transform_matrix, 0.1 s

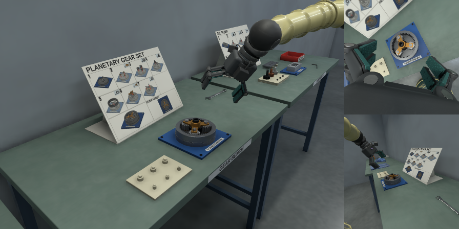R 659 -128 204, 54 4 -84, -65 -62 -44, 112. Base. Camera 292 634 530, 53 -72 -44, -81 -59 0
matrix: 0.541 -0.649 0.535 0.659 -0.782 -0.622 0.037 -0.128 0.309 -0.438 -0.844 0.204; gripper: 0.112
base: 0.000 0.000 0.000

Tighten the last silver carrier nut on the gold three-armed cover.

matrix: 0.565 -0.599 0.568 0.651 -0.751 -0.658 0.054 -0.128 0.341 -0.457 -0.821 0.211
